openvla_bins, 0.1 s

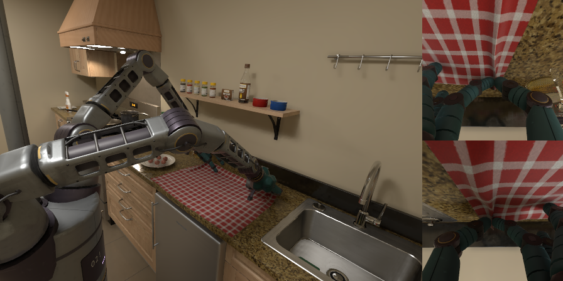R 333 279 1237, 49 49 72, -71 -26 66, 0, tips 0 -17 232, 37 124 232, 0 10 235, -37 124 232. L -35 143 1591, 30 74 60, -70 -26 67, 0, tips 0 18 231, 37 -125 232, 0 -8 234, -37 -124 232. Camera 669, 7 -95 -31

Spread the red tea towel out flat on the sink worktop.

128 128 128 128 128 128 0 128 129 128 128 128 128 128 127 128 128 128 128 128 128 128 128 128 128 0 128 128 128 128 128 128 128 128 128 128 128 128
